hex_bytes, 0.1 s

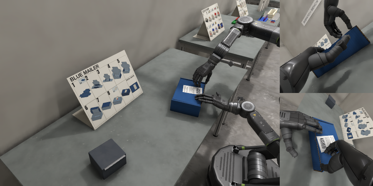R 393 675 1005, 2 100 8, -88 6 -47, 42, tips 15 18 125, 20 72 126, 4 77 125, -12 76 121, -27 79 109. L 379 738 871, -67 68 29, 61 73 -30, 63, tips 116 -42 49, 22 -118 118, 5 -121 122, -13 -116 118, -31 -112 97. Base. Camera 1550, 0 60 80, 100 -1 0

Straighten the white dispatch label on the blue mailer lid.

80080080080080080078D80080080080080080080080080080080080080080080080080080080080080084180080080080780C8067F381980E80881D800800800800800800800
